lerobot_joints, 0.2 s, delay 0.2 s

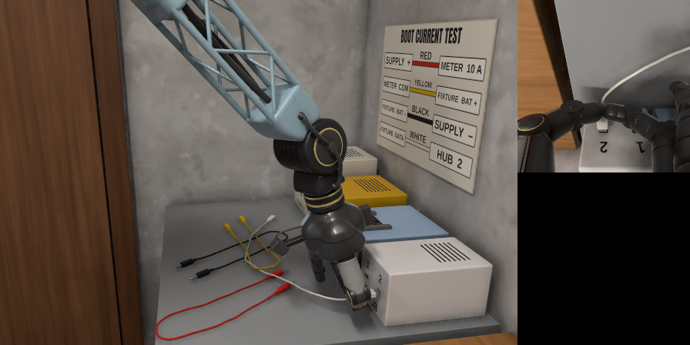R joints 14 47 7 90 -17 27 -63, 872 -144 847, 28 -10 -95, 39 92 2, 0, tips 0 -13 158, 30 96 177, 0 9 161, -30 102 174. Torso joints 464. Camera 390 -631 1261, 50 82 -28, 85 -52 0
{"j1.pos": 13.7, "j2.pos": 47.0, "j3.pos": 6.7, "j4.pos": 89.6, "j5.pos": -16.8, "j6.pos": 27.3, "j7.pos": -62.6, "grip.pos": 0, "thumb_x.pos": 0.0, "thumb_y.pos": -13.4, "thumb_z.pos": 158.3, "index_x.pos": 30.3, "index_y.pos": 95.5, "index_z.pos": 176.5, "middle_x.pos": 0.0, "middle_y.pos": 8.6, "middle_z.pos": 160.8, "ring_x.pos": -30.3, "ring_y.pos": 102.2, "ring_z.pos": 173.8, "t1.pos": 464.4}

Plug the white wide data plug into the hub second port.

{"j1.pos": 13.6, "j2.pos": 47.2, "j3.pos": 6.7, "j4.pos": 89.2, "j5.pos": -16.8, "j6.pos": 27.4, "j7.pos": -62.6, "grip.pos": 0, "thumb_x.pos": 0.0, "thumb_y.pos": -8.4, "thumb_z.pos": 155.3, "index_x.pos": 30.3, "index_y.pos": 96.5, "index_z.pos": 175.5, "middle_x.pos": 0.0, "middle_y.pos": 0.1, "middle_z.pos": 155.8, "ring_x.pos": -30.3, "ring_y.pos": 107.6, "ring_z.pos": 169.9, "t1.pos": 464.5}
